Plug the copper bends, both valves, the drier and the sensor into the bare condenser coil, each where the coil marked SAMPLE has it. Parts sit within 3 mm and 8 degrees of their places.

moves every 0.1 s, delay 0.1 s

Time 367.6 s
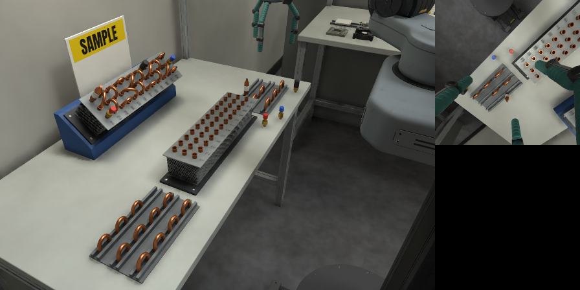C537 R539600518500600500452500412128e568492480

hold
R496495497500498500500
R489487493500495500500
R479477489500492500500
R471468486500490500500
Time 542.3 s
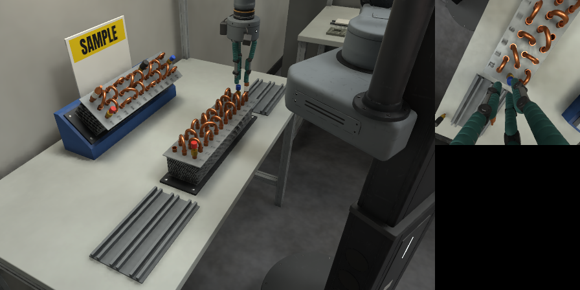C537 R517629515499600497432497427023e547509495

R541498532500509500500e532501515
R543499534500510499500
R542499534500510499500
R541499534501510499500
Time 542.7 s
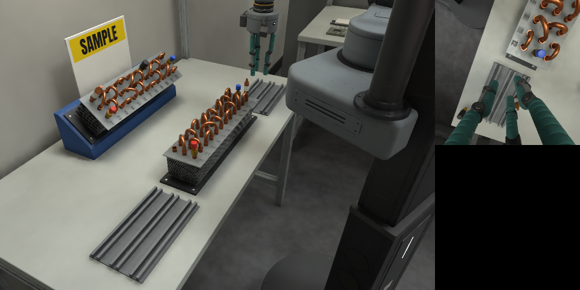C537 R533628528499600497423498436037e559509502

R542500535501511499500
R542501535501511499500
R542501534501510499500
R542499534501510499500
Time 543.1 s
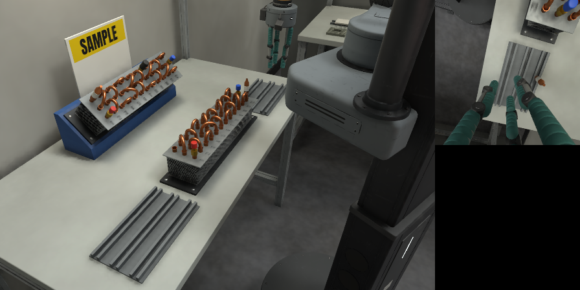C537 R553628546499600498413499451037e571510510

R543503532501510499500
R542510531502510500500
R537522527501508500500
R531532524501506499500e517533516
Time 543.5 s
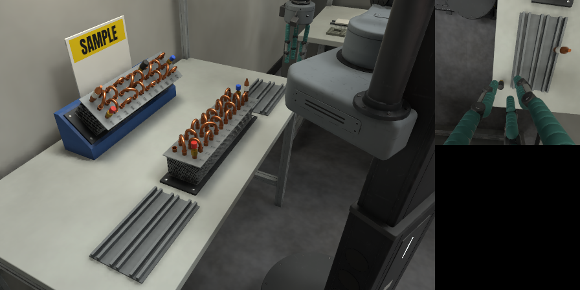C537 R571630560499600499407499464037e582515518

R520535517501504499500
R510532509
R502523504502501500500
R499515500
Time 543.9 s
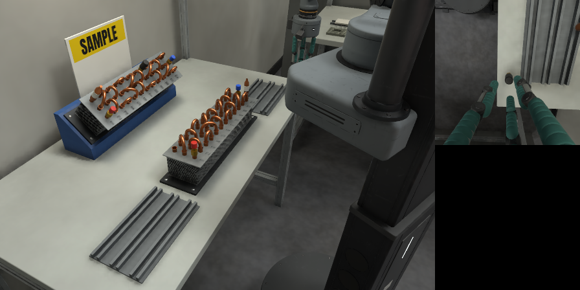C537 R579645566500600498405499469037e587529525

R499507499
hold
R499500500
hold
hold
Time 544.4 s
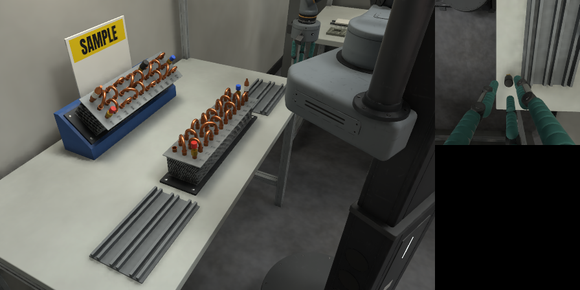C537 R578647566500600500405500470037e587532525

hold
R500506501
R499512501
R499515502
R499515502
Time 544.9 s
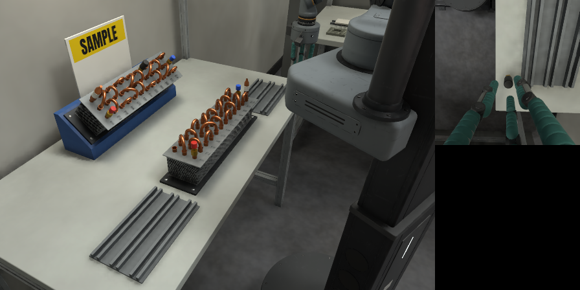C537 R578649566500600500405500470037e587534526

R499512500
R499508500500500499463
R500504500
hold
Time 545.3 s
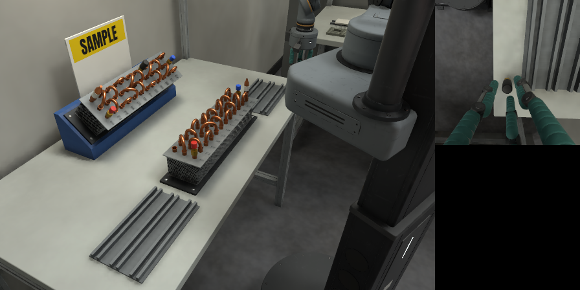C537 R578655567500600500405500470037e586538527

hold
R500500500
hold
hold
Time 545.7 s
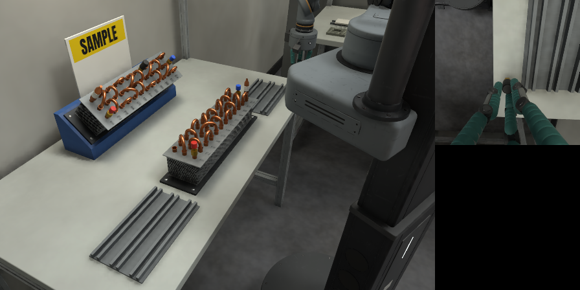C537 R578655567501600500405500470020e586539527

hold
hold
R499491500
R497480499
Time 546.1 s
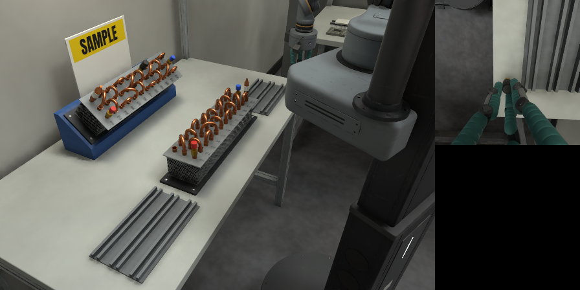C537 R578655567501600500405500470020e586539527

R491467492
R483457484
R477455479
R473458475
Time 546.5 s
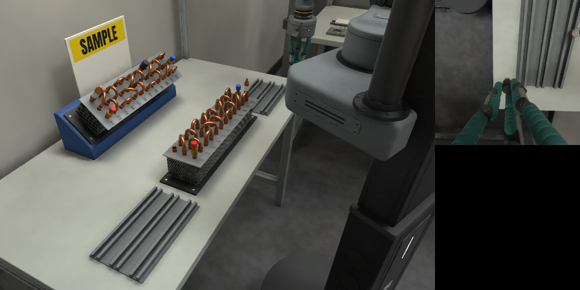C537 R574642564500600501405501470020e584526523

R471461474e487468476
R471461472
R469462470
R466465467
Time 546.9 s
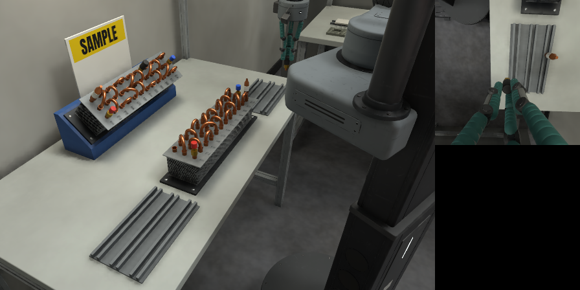C537 R561622551501600501405501470020e579510512

R462477464
R459490463
R456498463
R455500463499500501500
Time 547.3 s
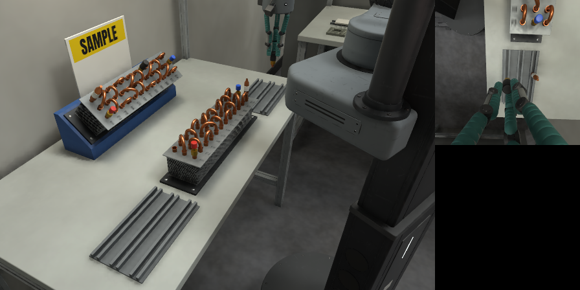C537 R544614535501600501405501470020e571500501

R455500464
R455499463
R457499463
R458500462e474502481
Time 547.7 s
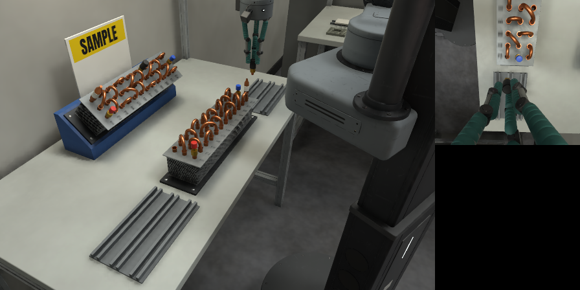C537 R527614520500600500405500470020e558498493

R459499463e476505481
R459498465e475502482
R459499465e474503483
R460502465e473505483
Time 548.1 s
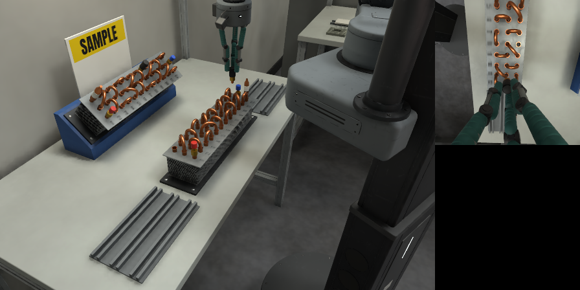C537 R507613501500600500405500470020e547499484

R467509470
R474517478499500501500
R485525488
R494528495
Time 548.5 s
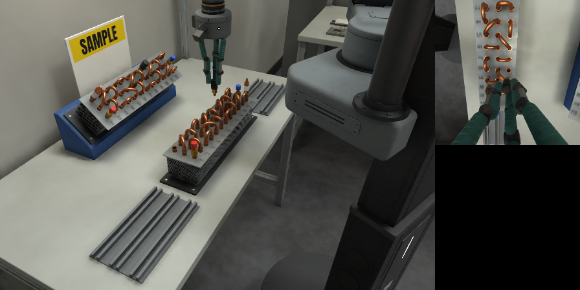C537 R494619489500600499405500470020e536502478

R500523498
R502515500
R502507501
hold
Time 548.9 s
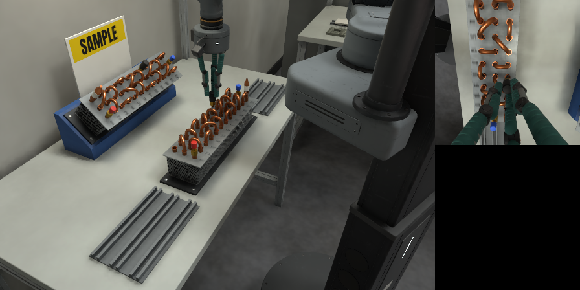C537 R494628488500600499405499470020e531509478

R500500500
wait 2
R500503499
R500505499501499501500
R499506499
